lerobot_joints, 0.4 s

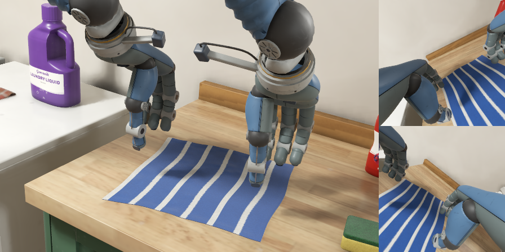R joints 125 6 -33 91 -89 40 74, 744 -532 993, -2 1 -100, 98 19 -2, 76, tips 27 24 198, 37 125 200, 7 126 200, -22 127 194. L joints 105 -21 62 61 79 67 -79, 718 -285 996, 1 -5 -100, -98 -19 0, 76, tips 27 -24 198, 37 -126 200, 7 -126 200, -22 -127 194. Torso joints 332. Camera -45 -854 1428, 78 48 -41, 55 -83 6
{"right_j1.pos": 125.5, "right_j2.pos": 5.7, "right_j3.pos": -33.3, "right_j4.pos": 90.9, "right_j5.pos": -89.1, "right_j6.pos": 39.9, "right_j7.pos": 74.3, "right_grip.pos": 49, "right_thumb_x.pos": 26.6, "right_thumb_y.pos": 24.0, "right_thumb_z.pos": 198.1, "right_index_x.pos": 36.8, "right_index_y.pos": 125.4, "right_index_z.pos": 199.6, "right_middle_x.pos": 7.2, "right_middle_y.pos": 126.1, "right_middle_z.pos": 199.6, "right_ring_x.pos": -21.9, "right_ring_y.pos": 127.1, "right_ring_z.pos": 193.7, "left_j1.pos": 104.6, "left_j2.pos": -21.0, "left_j3.pos": 61.5, "left_j4.pos": 61.5, "left_j5.pos": 79.4, "left_j6.pos": 66.9, "left_j7.pos": -79.0, "left_grip.pos": 49, "left_thumb_x.pos": 26.8, "left_thumb_y.pos": -24.0, "left_thumb_z.pos": 198.1, "left_index_x.pos": 36.8, "left_index_y.pos": -125.5, "left_index_z.pos": 199.9, "left_middle_x.pos": 7.3, "left_middle_y.pos": -125.7, "left_middle_z.pos": 199.6, "left_ring_x.pos": -21.8, "left_ring_y.pos": -126.8, "left_ring_z.pos": 193.7, "t1.pos": 332.3}

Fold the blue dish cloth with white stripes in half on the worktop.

{"right_j1.pos": 122.9, "right_j2.pos": 6.5, "right_j3.pos": -32.1, "right_j4.pos": 87.7, "right_j5.pos": -87.9, "right_j6.pos": 39.3, "right_j7.pos": 73.2, "right_grip.pos": 49, "right_thumb_x.pos": 26.7, "right_thumb_y.pos": 23.7, "right_thumb_z.pos": 198.1, "right_index_x.pos": 36.8, "right_index_y.pos": 125.3, "right_index_z.pos": 199.6, "right_middle_x.pos": 7.2, "right_middle_y.pos": 126.5, "right_middle_z.pos": 199.6, "right_ring_x.pos": -21.9, "right_ring_y.pos": 126.8, "right_ring_z.pos": 193.7, "left_j1.pos": 100.8, "left_j2.pos": -22.3, "left_j3.pos": 63.5, "left_j4.pos": 59.2, "left_j5.pos": 75.3, "left_j6.pos": 68.4, "left_j7.pos": -77.3, "left_grip.pos": 49, "left_thumb_x.pos": 26.7, "left_thumb_y.pos": -23.9, "left_thumb_z.pos": 198.1, "left_index_x.pos": 36.8, "left_index_y.pos": -125.3, "left_index_z.pos": 199.9, "left_middle_x.pos": 7.3, "left_middle_y.pos": -125.7, "left_middle_z.pos": 199.6, "left_ring_x.pos": -21.9, "left_ring_y.pos": -127.1, "left_ring_z.pos": 193.6, "t1.pos": 332.9}
